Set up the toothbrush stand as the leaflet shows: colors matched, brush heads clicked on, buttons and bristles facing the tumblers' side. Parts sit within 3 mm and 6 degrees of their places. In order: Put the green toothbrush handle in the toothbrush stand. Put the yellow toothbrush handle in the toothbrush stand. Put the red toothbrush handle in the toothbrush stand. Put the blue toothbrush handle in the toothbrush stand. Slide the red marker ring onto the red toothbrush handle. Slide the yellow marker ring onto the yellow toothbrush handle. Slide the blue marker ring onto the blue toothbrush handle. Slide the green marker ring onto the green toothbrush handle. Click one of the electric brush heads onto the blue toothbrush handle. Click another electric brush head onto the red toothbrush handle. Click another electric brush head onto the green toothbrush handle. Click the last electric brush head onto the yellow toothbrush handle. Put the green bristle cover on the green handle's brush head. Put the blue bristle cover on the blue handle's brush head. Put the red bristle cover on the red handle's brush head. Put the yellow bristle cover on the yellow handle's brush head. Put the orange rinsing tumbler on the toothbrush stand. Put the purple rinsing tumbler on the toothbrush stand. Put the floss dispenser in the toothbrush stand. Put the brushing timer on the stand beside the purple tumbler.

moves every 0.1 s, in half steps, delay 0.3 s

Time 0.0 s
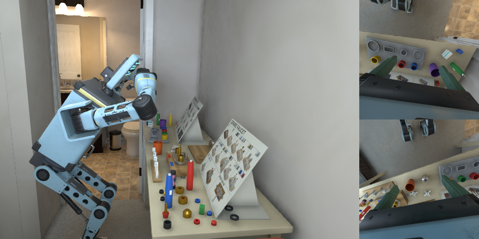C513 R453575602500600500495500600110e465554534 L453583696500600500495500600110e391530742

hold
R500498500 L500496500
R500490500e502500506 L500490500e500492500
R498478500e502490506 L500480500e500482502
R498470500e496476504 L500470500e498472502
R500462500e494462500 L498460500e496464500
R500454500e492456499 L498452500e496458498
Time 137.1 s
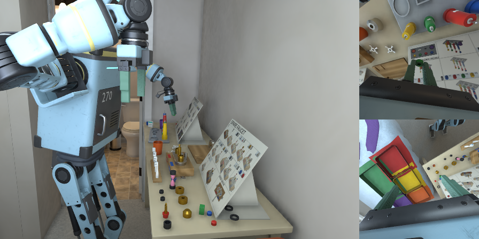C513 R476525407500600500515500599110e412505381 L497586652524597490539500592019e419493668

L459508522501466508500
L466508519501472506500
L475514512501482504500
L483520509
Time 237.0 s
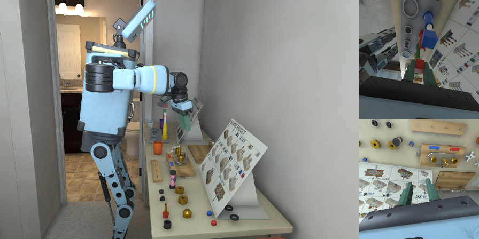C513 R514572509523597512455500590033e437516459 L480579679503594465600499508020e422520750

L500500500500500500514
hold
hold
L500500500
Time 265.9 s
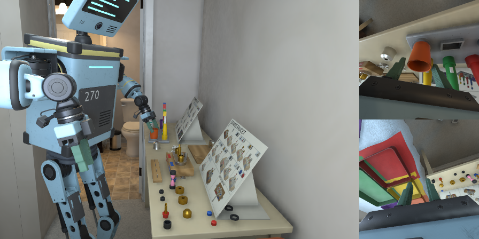C513 R446572400526597501496500600033e356516386 L469611640546587482535500594069e390511666

L464494545501492502500
L463500549501492502500e521454493
L461500556503490503500
L451500576503486503500
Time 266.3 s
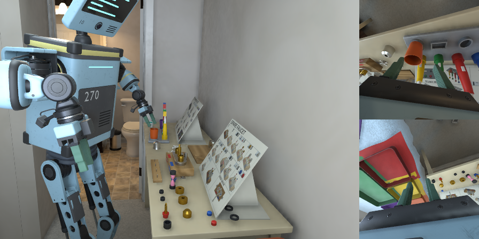C513 R446572400526597501496500600033e355517386 L461604649546588485531501595076e391493663

L446500588499486504500e402546470
L453502597499484504500e443534480
L474502605502484506500e479524494
L496502606502482506500e505524509
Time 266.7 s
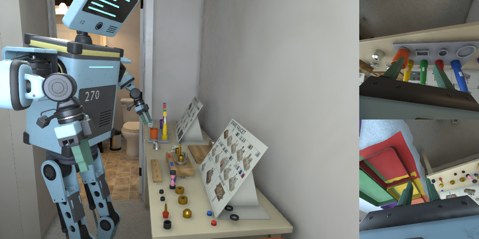C513 R446572400526597501496500600033e356516386 L453604662545589490523500597076e383494660

L514500605500480506500
L531500604502482506500
L546500599502482506500
L559500593502484506500
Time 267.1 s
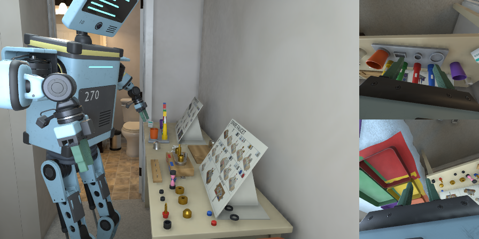C513 R446572400526596501496500600033e355516386 L450604687542591496508501600076e378503660

L567502586502484506500
L568502583502484506500
L566500582500484506500
L561504579500484506500
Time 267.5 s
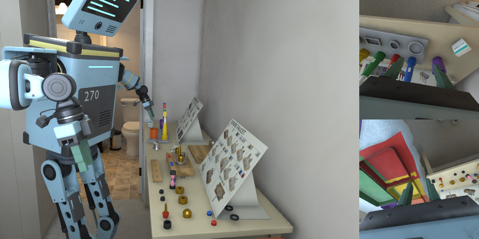C513 R446572400526597501496500600033e355516386 L459604705539592500498501600076e387507665

L553512567501486504500
L535524545
L518528524
L505518509
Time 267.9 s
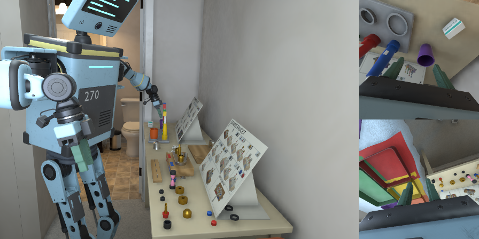C513 R446572400526597501496500600033e356516386 L473605722535594504486501599076e406515670

hold
L498500501
hold
hold
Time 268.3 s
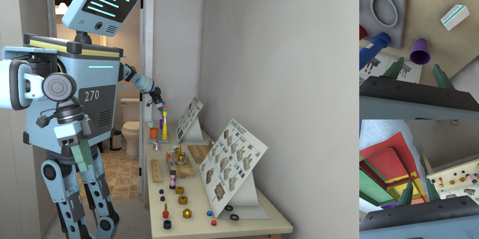C513 R446572400526597501496500600033e355516386 L477609726534594505485500599076e416521670

L498514501
L498528501
L500532500
L500530500
L500526500
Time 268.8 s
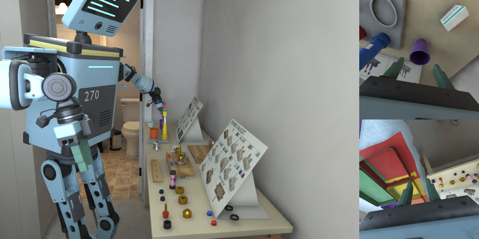C513 R446572400526597501496500600033e355516386 L477611726534594505484500599076e417523670

L500520500
L500512500
hold
hold
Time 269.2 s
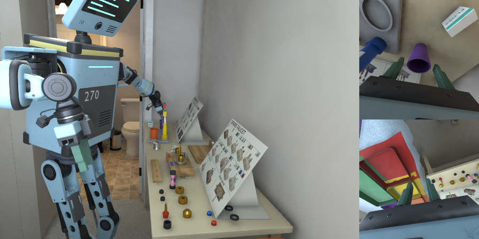C513 R446572400526597501496500600033e355516386 L477617726534594505485500599076e418526670

L500500500501500502460
L500500500501500502460
L500500500500500500460
L500500500500500500460
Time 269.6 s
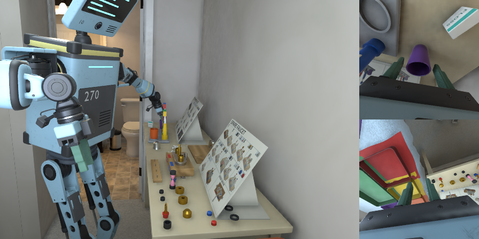C513 R446572400526597501496500600033e355516386 L477618726534594505485500599076e419527670

L500500500500500500490
L500500500500500500490
L500500500500500500490
hold
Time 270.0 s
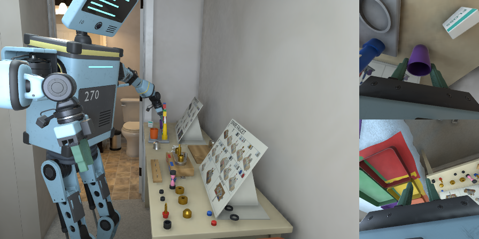C513 R446572400526597501496500600033e355516386 L477618726534594506485500599054e419527670

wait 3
L500474500
L500444500
L498416501
L498396501
L500386500
L501388497
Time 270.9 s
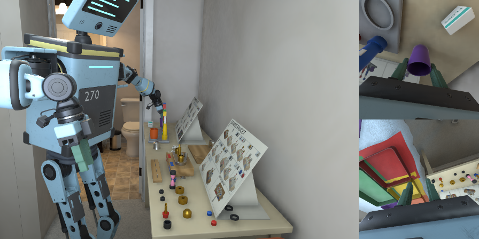C513 R446572400526597501496500600033e356516386 L477611726533594506484499599054e415520670

L500390492
L494394481
L480410456e446436481
L468432431e430434472
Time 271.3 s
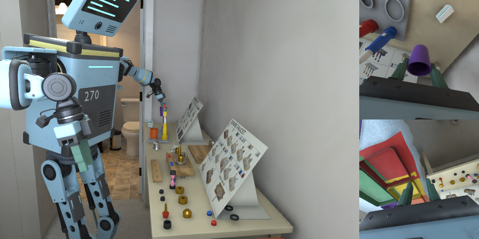C513 R446572400526597501496500600033e356516386 L477587726533594506484499599054e408507669

L459468410e425444467
L459504404497500499500e431458467
L465546417e453480477
L472580438e479502492
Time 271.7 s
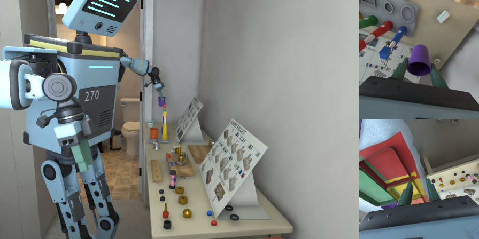C513 R446572400526597501496500600033e356517386 L472569715533594507484499599054e394494664

L484602463e503522510
L495610483e521538519
L499614496e533548523
L497610499
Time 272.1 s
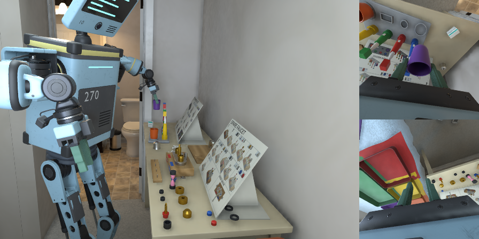C513 R446572400526597501496500600033e355516386 L465581699534594506484500599054e388493662

L498586501
L498562501
L498532501
hold
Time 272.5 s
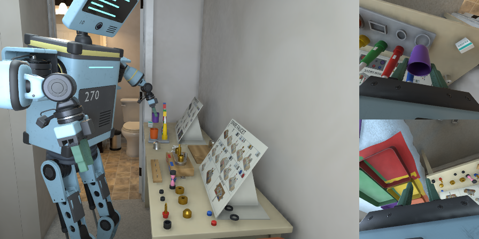C513 R446572400526597501496500600033e355517386 L464604698534594505485500599054e395503666

hold
hold
hold
hold
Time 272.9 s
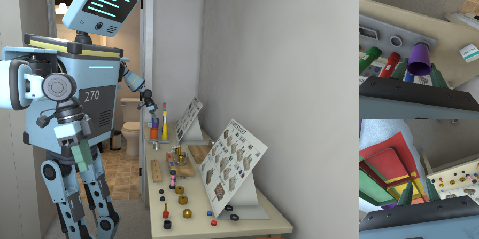C513 R446572400526597501496500600033e355517386 L464610698534594505484500599054e397506667

hold
L497504499
L496506499
L496508501
L498508501
L500508500
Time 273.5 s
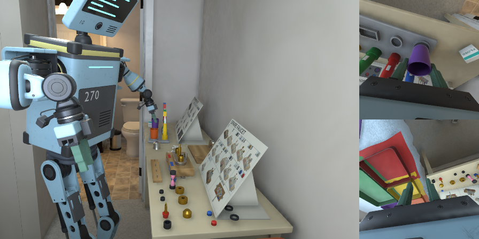C513 R446572400526597501496500600033e355517386 L464611698534594505484500599054e397506667

L500506500
L500506500
L500508500
L500508500
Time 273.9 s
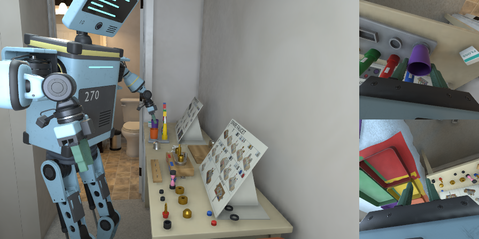C513 R446572400526597501496500600033e355517386 L463612698534594505484500599054e397507667

L500508500
hold
hold
hold
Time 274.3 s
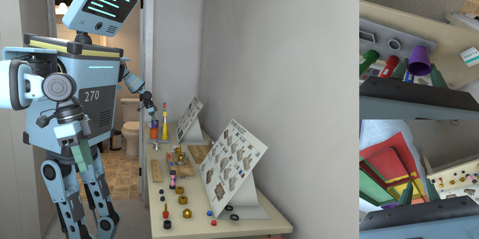C513 R446572400526597501496500600033e355517386 L463614698534594506484500599054e397508668

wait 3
L500502500500500500515
hold
L500500500
hold
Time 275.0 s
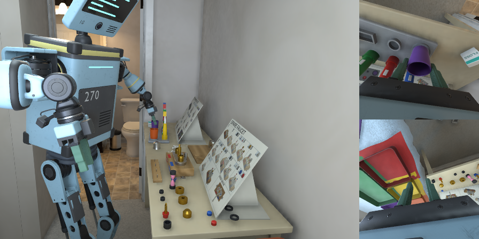C513 R446572400526597501496500600033e355517386 L463614698534594505484500599062e398508668

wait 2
L500476500
L498452501501498502491
L495446510501490502500
L492452521499482503500
